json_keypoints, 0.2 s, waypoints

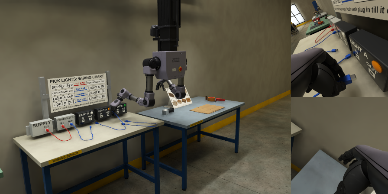R 385 -269 244, 0 0 -100, 100 0 0, 96, tips 15 -12 123, 26 105 124, 5 106 125, -16 106 122, -40 102 103. L 407 400 107, 26 1 -96, 1 -100 0, 8, tips 14 -35 124, 22 -59 125, 5 -57 126, -12 -42 56, -28 -40 51. Base. Camera -1454 1645 677, 73 -66 -19, -68 -74 -3
{"right": {"points": [384.7, -269.0, 364.4, 326.6, -268.7, 244.5, 442.6, -268.6, 244.4], "thumb": [15.1, -12.1, 123.0], "index": [25.9, 105.5, 124.4], "middle": [5.0, 106.4, 125.3], "ring": [-16.1, 106.2, 121.7], "little": [-39.7, 102.0, 103.2]}, "left": {"points": [376.0, 399.4, 222.6, 407.6, 386.3, 106.7, 407.3, 414.2, 106.8], "thumb": [13.6, -35.1, 123.6], "index": [21.5, -59.1, 125.5], "middle": [5.0, -56.8, 126.1], "ring": [-11.7, -42.2, 56.5], "little": [-27.6, -39.7, 51.0]}, "base": [0.0, 0.0, 0.000]}

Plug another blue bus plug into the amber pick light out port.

{"right": {"points": [384.7, -270.3, 364.8, 326.7, -270.3, 244.8, 442.7, -270.2, 244.8], "thumb": [15.0, -12.0, 123.1], "index": [25.9, 105.4, 124.4], "ring": [-16.1, 106.2, 121.8]}, "left": {"points": [375.9, 397.9, 222.0, 407.5, 388.4, 106.2, 407.3, 408.4, 106.3], "thumb": [20.1, -71.4, 105.0], "index": [19.5, -38.4, 116.4], "middle": [5.0, -36.0, 114.1], "ring": [-11.5, -41.4, 57.0], "little": [-27.3, -39.3, 51.7]}, "base": [0.0, 0.8, 0.000]}
